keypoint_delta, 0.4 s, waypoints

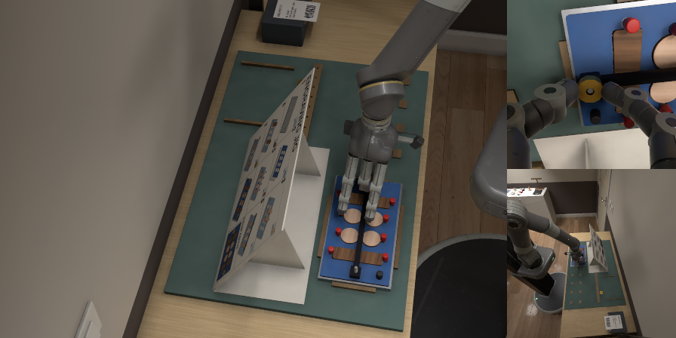R 199 1419 1099, 0 100 -2, -35 -2 -94, 21, tips 0 -25 175, 30 111 168, 0 20 178, -30 110 169. Base. Camera 1487, -3 78 62, 100 4 0

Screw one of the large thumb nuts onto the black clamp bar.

R502500499505500475486501531t500509497i500497502m500488496r500494503
